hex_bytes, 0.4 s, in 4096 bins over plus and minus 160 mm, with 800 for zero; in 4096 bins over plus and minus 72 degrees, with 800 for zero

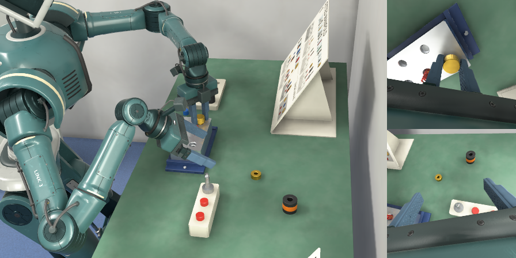R -32 764 998, 76 64 12, 15 0 -99, 110. L -49 863 1273, 0 100 0, 84 0 54, 28. Base. Camera 1799, -5 58 82, 100 8 0

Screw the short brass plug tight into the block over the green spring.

8008008008008008000007FB7F680180580D7B39B7800800800
